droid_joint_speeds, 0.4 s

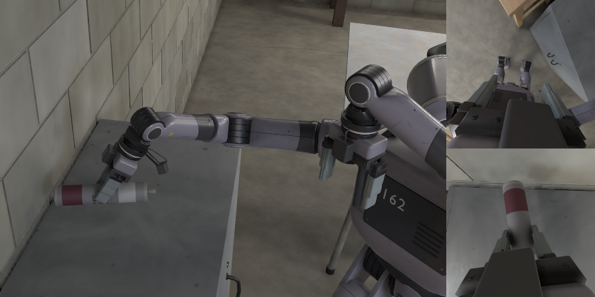R joints 76 57 -49 68 -126 86 -148, 588 -541 84, 46 -25 -85, -50 -86 -2, 47. L joints 132 -4 -79 62 -54 113 -102, 340 -40 300, 0 0 -100, 0 -100 0, 94. Torso joints 305. Camera 1081 465 935, -54 -64 -55, -78 62 5

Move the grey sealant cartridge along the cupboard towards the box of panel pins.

[-0.32, 0.51, 0.09, 0.27, 0.28, -0.20, -0.12, 0.61, 0.00, 0.00, 0.00, 0.00, 0.00, 0.00, 0.00, 0.00, 0.000]
